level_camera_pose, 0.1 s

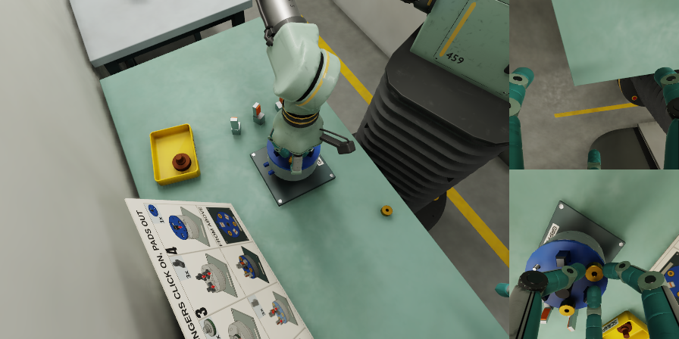R 49 551 292, 0 100 0, -88 0 -48, 24, tips 0 -20 147, 17 10 147, -17 10 146. L 386 472 -29, 0 100 0, -73 0 69, 142, tips 0 82 147, 71 -41 147, -71 -41 147. Base. Camera 689, -6 90 43, 100 6 0
R512638323500600500412500452024t500500500i500500500m500500500 L597618243500600500427500569142t500500500i500500500m500500500 B500500500

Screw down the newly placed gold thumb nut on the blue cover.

R512638323500600500456500410014t500504500i495497500m504498500
